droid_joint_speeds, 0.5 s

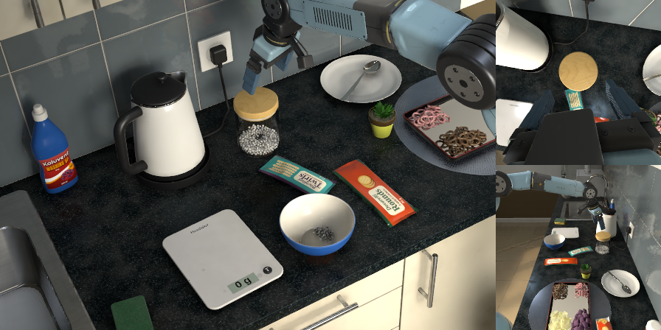R joints 56 35 -22 71 16 57 -9, 451 -771 213, 12 -32 -94, -94 -34 0, 94. Camera 1089 509 1245, -31 -68 -67, -88 47 -8

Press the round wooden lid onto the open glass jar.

[-0.12, -0.33, -0.05, 0.42, -0.10, -0.09, 0.02, 0.00]
